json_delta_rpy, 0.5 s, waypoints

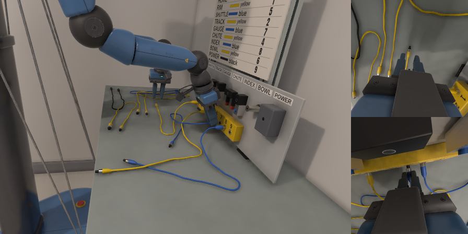R 593 -130 70, 43 0 -90, 0 -100 0, 13. L 449 186 61, 1 18 -98, 100 -3 0, 24. Base. Camera 241 -778 362, 28 88 -38, 96 -26 12

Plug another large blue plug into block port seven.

{"right": {"position": {"x": 5.6, "y": -0.1, "z": -0.2}, "rotation": {"roll": 0.0, "pitch": -0.1, "yaw": 0.0}, "grip": 0.00}, "left": {"position": {"x": 0.4, "y": 0.0, "z": -0.3}}}
